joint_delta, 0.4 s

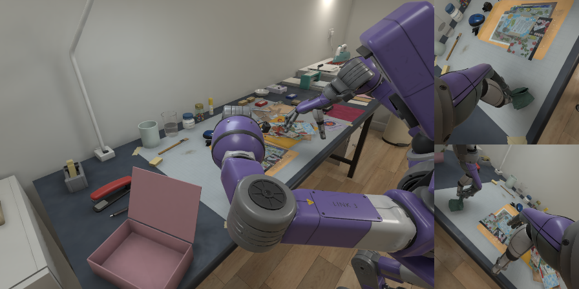R joints 148 35 -72 126 -98 96 -104, 460 -30 162, -1 0 -100, 97 26 -1, 96, tips 15 -12 123, 21 106 124, 4 106 125, -13 107 122. L joints 147 53 -95 101 97 -84 19, 536 214 60, -37 20 -91, -79 44 42, 0, tips 15 -41 124, 21 -55 125, 4 -55 125, -13 -55 121. Torso joints 178. Camera 176 649 526, 62 -60 -51, -71 -71 -4

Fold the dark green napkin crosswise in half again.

R503499502498503501499500t500500500i500500500m500500500r500500500 L490359461278547399499501t501497499i500503499m500500500r500500500 T498
